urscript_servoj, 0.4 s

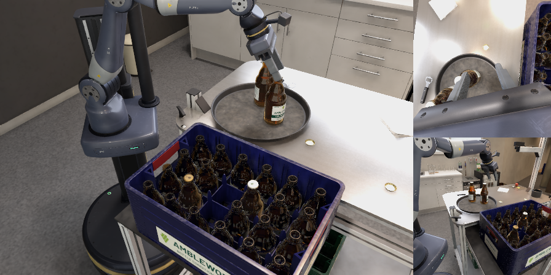R joints -64 31 54 1 65 -2, 322 555 1215, 20 45 -87, 91 -41 0, 54. Torso joints 530. Camera 1130 236 1683, -76 10 -64, 16 99 -3
servoj([-1.1237, 0.5479, 0.9374, 0.0154, 1.1393, -0.0316])
rq_move(129)
set_torso([0.530])

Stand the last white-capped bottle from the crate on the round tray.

servoj([-0.9603, 0.5705, 0.9158, 0.0108, 1.1406, -0.0351])
